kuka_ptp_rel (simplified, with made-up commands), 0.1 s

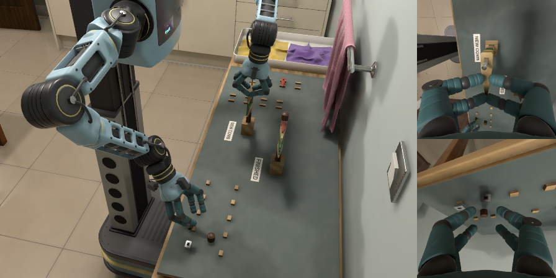R joints 70 95 -136 130 -15 -44 19, 302 -384 70, 56 -13 -82, 23 97 0, 33, tips 18 -25 131, 19 24 131, -19 25 131, -19 -25 131. L joints 77 27 -92 109 -97 87 86, 363 33 201, -11 -1 -99, 99 5 -11, 4, tips 19 10 108, 19 -10 108, -19 -6 109, -19 6 108. Torso joints 795. Base. Camera 527 -1064 976, -20 73 -66, 96 27 2

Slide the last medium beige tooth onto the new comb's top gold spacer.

R: GRIP(32.5)
L: PTP_REL {A1 -0.02, A2 -0.07, A3 -0.03, A4 -0.05, A5 -0.03, A6 -0.03, A7 0.03}
L: GRIP(1.4)
L: SET_thumb({thumb_x 0.0, thumb_y 0.9, thumb_z 1.2})
L: SET_index({index_x 0.0, index_y -2.8, index_z 2.6})
L: SET_middle({middle_x 0.0, middle_y -1.9, middle_z 2.0})
